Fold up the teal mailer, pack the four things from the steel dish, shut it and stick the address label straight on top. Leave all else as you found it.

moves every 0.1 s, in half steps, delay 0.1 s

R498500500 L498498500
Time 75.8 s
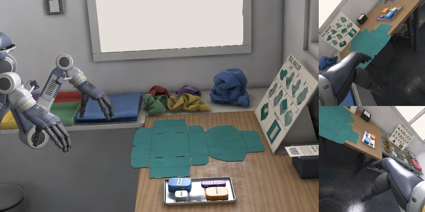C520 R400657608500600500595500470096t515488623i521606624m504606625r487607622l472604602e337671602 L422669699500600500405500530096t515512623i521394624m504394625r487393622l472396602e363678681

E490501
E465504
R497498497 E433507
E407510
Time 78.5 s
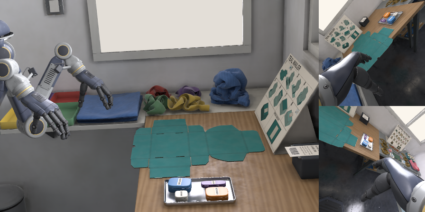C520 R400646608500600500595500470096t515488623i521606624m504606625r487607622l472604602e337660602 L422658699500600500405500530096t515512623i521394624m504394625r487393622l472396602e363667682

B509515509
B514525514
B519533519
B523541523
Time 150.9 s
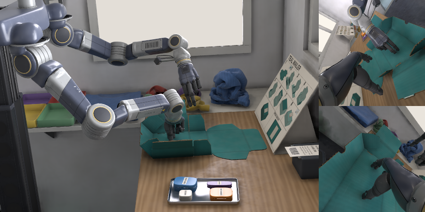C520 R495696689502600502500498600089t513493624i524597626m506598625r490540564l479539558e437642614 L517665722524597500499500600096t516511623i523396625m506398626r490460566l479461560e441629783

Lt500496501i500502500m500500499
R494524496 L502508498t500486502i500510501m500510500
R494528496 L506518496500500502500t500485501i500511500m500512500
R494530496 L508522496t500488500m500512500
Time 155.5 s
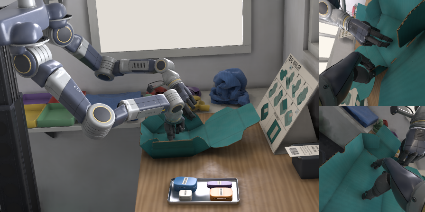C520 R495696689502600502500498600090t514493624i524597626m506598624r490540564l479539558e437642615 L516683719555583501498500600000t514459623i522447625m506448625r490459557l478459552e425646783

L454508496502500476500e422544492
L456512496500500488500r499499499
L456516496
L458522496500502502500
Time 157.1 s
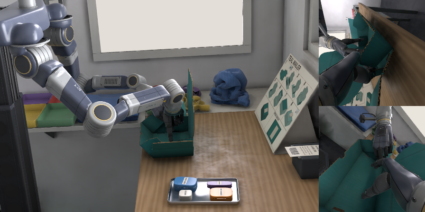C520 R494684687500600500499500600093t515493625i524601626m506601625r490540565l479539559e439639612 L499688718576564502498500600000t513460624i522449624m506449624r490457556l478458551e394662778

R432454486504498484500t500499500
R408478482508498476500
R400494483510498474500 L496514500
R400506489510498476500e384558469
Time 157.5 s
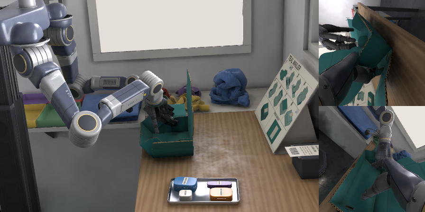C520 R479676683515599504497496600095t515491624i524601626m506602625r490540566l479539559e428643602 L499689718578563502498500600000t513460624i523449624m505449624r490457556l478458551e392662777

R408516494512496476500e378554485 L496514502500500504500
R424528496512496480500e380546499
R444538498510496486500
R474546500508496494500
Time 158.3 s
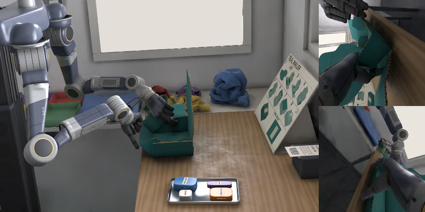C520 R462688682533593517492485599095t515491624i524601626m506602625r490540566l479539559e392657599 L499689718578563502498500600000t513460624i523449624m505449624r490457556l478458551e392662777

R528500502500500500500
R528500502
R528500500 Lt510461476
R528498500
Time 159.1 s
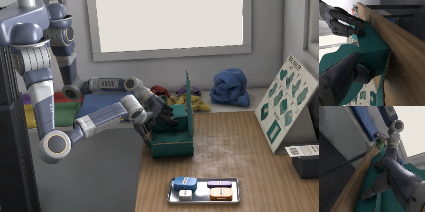C520 R472688683532593517492484598095t515492624i524601626m507602625r490540566l479539559e403656601 L498689718582557502498500600000t513460623i523449624m505448624r490457556l478458551e390663776

L494516502502500472500
L496514504502500484500
L496514504502500496500
R500500500500500500500 L496516500t506462477i496519490m499519488
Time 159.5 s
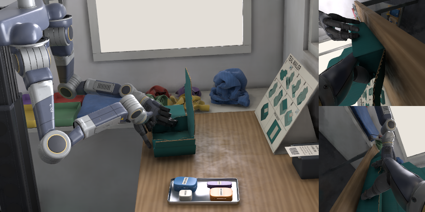C520 R473688683532593517492484598095t515492624i524601626m506603626r490540566l479539559e403656601 L498689718590544502497500600000t514460624i523448625m505449625r490457556l478458551e385662779

Rm499499500
hold
R496500498
R482498488m499499499
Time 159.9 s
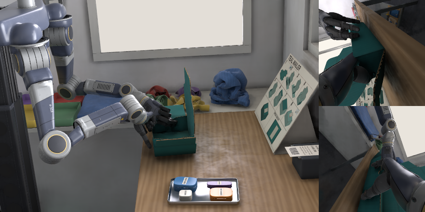C520 R473688682532593517492484598095t515492624i524601626m506603626r490540566l479539559e403656601 L498689719589545503496501600000t513460623i522448625m506449625r490457556l478458551e384663777

R468494480m500499499
R474494486m501500500
hold
hold
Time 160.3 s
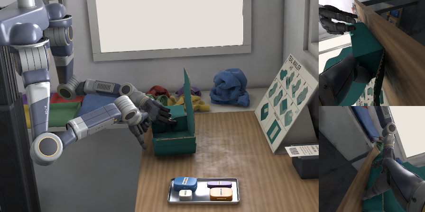C520 R468687679533593517492484598095t515492624i524601626m506602625r490540566l479539559e397657600 L498689719589546503496500600000t514460623i522448625m506449625r490457556l478458551e384663777

hold
hold
hold
L498512496502496490500
L500510494502490488500
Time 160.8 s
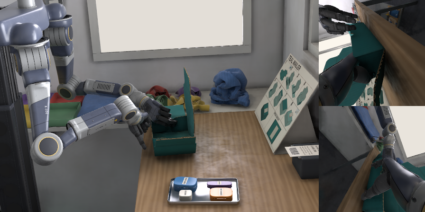C520 R468687679532593517492484598095t515492624i524601626m506602625r490540566l479539559e397657600 L498689719589546503496501600000t514460623i522448625m506449625r490457556l478458551e384663777

L502510494504494488500
hold
hold
hold
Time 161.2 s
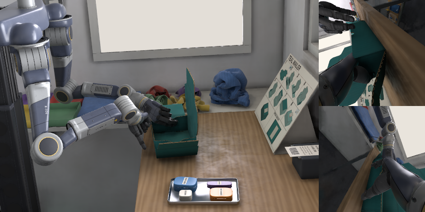C520 R468687679532593517492484598095t515492624i524601626m506602625r490540566l479539559e397657600 L498689719590543508491500600000t513460623i522449624m506449625r490457556l478458551e381665771

R500492454506494498500t500509500i500495499m500492500
R500486408512490496500t500512500i500492499m500488500
R499484390514488494500t500511500i500491499m500488500 L498512496
R501484392514488494500t500511500i500490500m500488500
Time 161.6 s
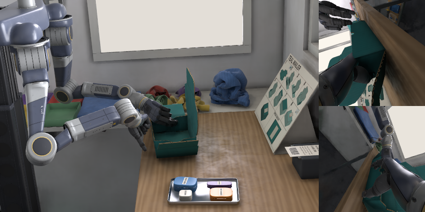C520 R468685670533592523488480597080t515500625i523595626m506595625r490540566l479539559e392655596 L498689719590543508491500600000t513460623i522449624m506449625r490457556l478458551e381665771

R509486394514490496500t500507500i500493500m500493500
R515490394516490496500t500512499i500494500m500495499r500500499l500500499
R515490392516492496500t500501500i500498500m500497500r500500501l501500500e508476474
R517492396516492496500t500502500i500495500m500497500r500500501e518472472
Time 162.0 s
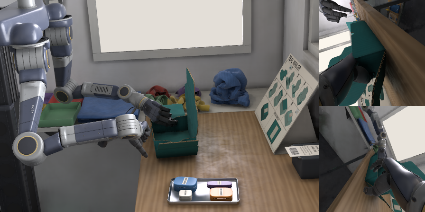C520 R470682646535587536479470593058t515511624i524585625m506584625r490540566l479539559e387652592 L498689719590543508491500600000t513460623i522449624m506449625r490457556l478458551e381665771

R534494408516492496500t500513499i500491500m500492499r500500499l500500499e542472474
R550498428516494496500t500501500i500497500m500498500r500500499l500500501e564472480
R564504462512494496500t500509499i500495500m500495500l500500499e578472490
R574510492508496498500t500494500i500502500m500503501r500500501l500500501
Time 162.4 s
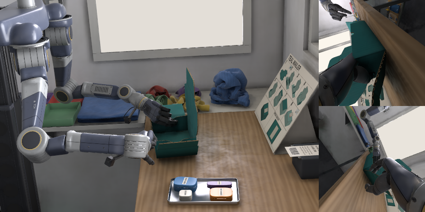C520 R477681626535580549473459587043t515520624i523578625m506578625r490540565l479539559e395646586 L498689718590543508491500600000t513460623i522449624m506449625r490457556l478458551e381665771

R576512506506498498500
R576512510504498498500
R574510514504496498500
R566504520506498498500
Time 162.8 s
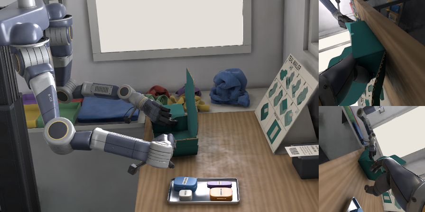C520 R494683626534576555470454583050t515515624i524580625m506580626r490540566l478539560e415641589 L498689718590543508491500600000t513460623i522449624m506449625r490457556l478458551e381665771

R538488534504498498500
R508472548502500500500e496502498
R494464556502500500500
R492462558
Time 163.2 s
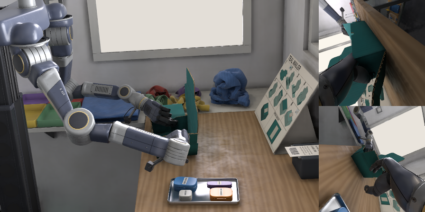C520 R503680633534574559468451581051t515514624i524580625m506580626r490540566l478539560e426637594 L498689718590543508491500600000t513460623i522449624m506449625r490457556l478458551e381665772

R494466560502500500500
R494474562
R494484564502498500500e496510506
R492494564e498510508
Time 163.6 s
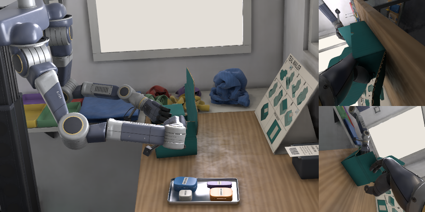C520 R502673646534573559467450580051t515514624i524580625m506580626r490540566l478539560e422641594 L498689718590543508491500600000t513460623i522449624m506449625r490457556l478458551e381665771

R492502562e496514512
R492510558e496516514
R492518554498502500500e498516516
R494526550494504498500i501504500e496514514
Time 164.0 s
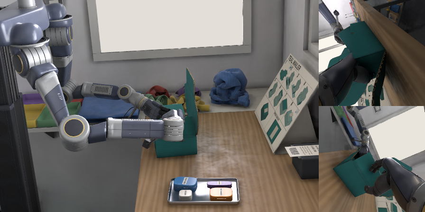C520 R501674659533573560467449580050t515514624i523577625m506580626r490540566l478539560e422643596 L498689718590543508491500600000t513460623i522449624m506449625r490457556l478458551e381665771

R494536538484508498500
R494542520474514498500i501504500
R494532506470516496500
R492520502468516496500
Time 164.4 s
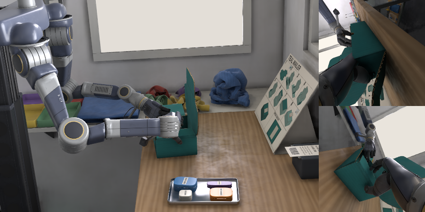C520 R500681667537579549472459587052t515514624i524582625m506580626r490540566l478539560e419646597 L498689718590543508491500600000t513460623i522449624m506449625r490457556l478458551e381665771

R494512498468518496500i500499501
R494510496468518496500e498476474
R494508496468516496500i500498500
R496508496468516498500i500498500
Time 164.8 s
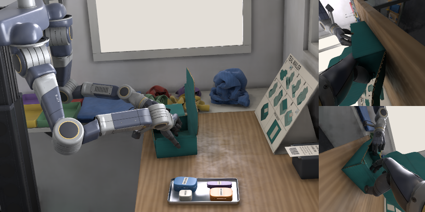C520 R499685665544587524483482597053t515514624i524583626m506580626r490540566l478539560e417643592 L498689718590543508491500600000t513460623i522449624m506449625r490457556l478458551e381665771

R496508496466518498500i500498500
R494508496466518498500i500498500
R494508496468516498500i500497500
R496508496468516496500
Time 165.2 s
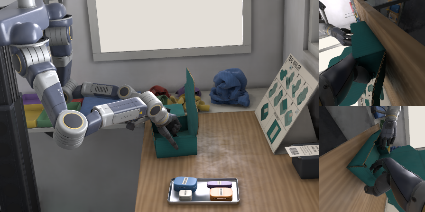C520 R498687663547588495496507600052t515513624i524581626m506580626r490540566l478539560e421636589 L498689718590543508491500600000t513460623i522449624m506449625r490457556l478458551e381665771

R496506494466518496500
R496504494468518498500
R498506488472516498500
R500506480476512498500
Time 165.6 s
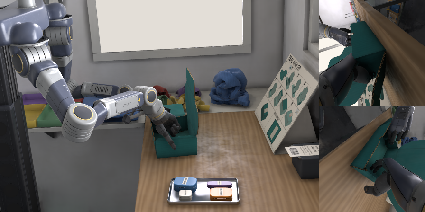C520 R497687662546583469509531595052t515513624i523582626m506580626r490540566l478539560e428632591 L498689718590543508491500600000t513460623i522449624m506449625r490457556l478458551e381665771

R502504476484508498500i501496499
R504502474492504500500i501494499m500497499
R504504474
R504508478498500500500i499491500m500494499
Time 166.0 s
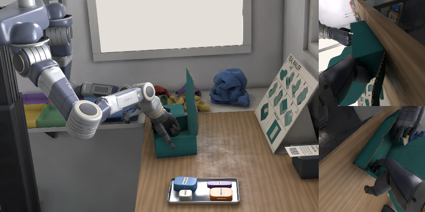C520 R496687659545579458514540591056t515513624i525585625m506585626r490540566l478539560e430631593 L498689719590543508491500600000t513460623i522449624m506448625r490457556l478458551e381665770

R504514484502498500500i499489500m500493499
R504520486504498502500i499489500m500492499
R504524486504500502500i499489500m500493500
R504526486502500502500
